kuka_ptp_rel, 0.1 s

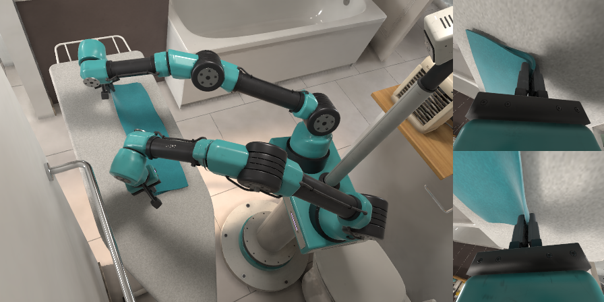R joints 10 65 35 -28 89 -108, 777 -475 911, -22 -12 -97, 95 21 -24, 5. L joints -24 63 65 -5 77 133, 675 -39 902, -34 -7 -94, 91 20 -35, 5. Camera 737 456 1939, -28 -48 -83, -96 22 19

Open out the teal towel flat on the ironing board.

R: PTP_REL {A1 -0.10, A2 -0.04, A3 0.23, A4 -0.22, A5 -0.98, A6 0.21}
R: GRIP(0.0)
L: PTP_REL {A1 0.24, A2 0.55, A3 -1.26, A4 0.28, A5 1.05, A6 -0.32}
L: GRIP(0.0)
